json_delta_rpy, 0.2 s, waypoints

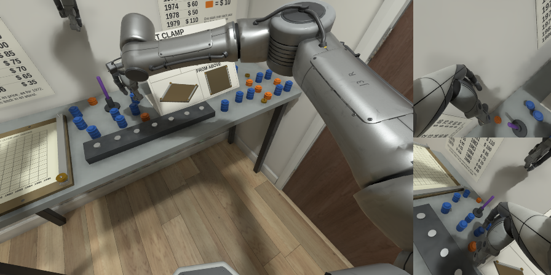R 676 188 916, 0 0 -100, 71 71 0, 21, tips 15 25 122, 17 77 124, 7 47 80, -11 43 72. L 853 335 1077, 0 0 -100, -97 -26 0, 21, tips 15 -25 122, 17 -77 123, 7 -47 80, -11 -44 71. Base. Camera 136 -6 1274, 67 -8 -74, -12 -99 0

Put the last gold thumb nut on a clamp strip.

{"right": {"position": {"x": 0.0, "y": -0.3, "z": 0.1}, "rotation": {"roll": 0.0, "pitch": -0.1, "yaw": 0.0}, "thumb": {"thumb_x": 0.1, "thumb_y": -0.2, "thumb_z": 0.0}, "index": {"index_x": 0.0, "index_y": 0.1, "index_z": 0.0}, "middle": {"middle_x": 0.0, "middle_y": -0.3, "middle_z": -0.4}, "ring": {"ring_x": 0.0, "ring_y": -0.1, "ring_z": 0.0}}, "left": {"position": {"x": 0.0, "y": -0.4, "z": 0.2}, "rotation": {"roll": 0.1, "pitch": -0.1, "yaw": 0.0}, "thumb": {"thumb_x": -0.1, "thumb_y": -0.3, "thumb_z": 0.0}, "index": {"index_x": 0.4, "index_y": 0.2, "index_z": 0.0}, "middle": {"middle_x": 0.0, "middle_y": 0.0, "middle_z": 0.1}, "ring": {"ring_x": 0.0, "ring_y": -0.1, "ring_z": -0.3}}, "base": {"forward": 27.7, "left": -14.3, "turn_left": -7.1}}
